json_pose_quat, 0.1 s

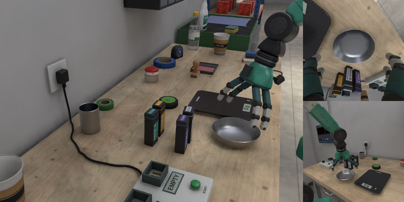R 328 -185 89, 35 -3 -94, 8 100 0, 126, tips 18 -85 140, 18 84 140, -18 84 140, -18 -84 140. Camera 851 391 484, -35 -82 -44, -92 38 1
{"arm": {"position": [0.328, -0.185, 0.089], "rotation": [0.177, 0.037, 0.984, -0.006], "gripper": 0.126, "thumb": [0.018, -0.085, 0.140], "index": [0.018, 0.084, 0.140], "middle": [-0.018, 0.084, 0.140], "ring": [-0.018, -0.084, 0.140]}}

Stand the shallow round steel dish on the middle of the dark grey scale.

{"arm": {"position": [0.329, -0.185, 0.084], "thumb": [0.018, -0.084, 0.140]}}
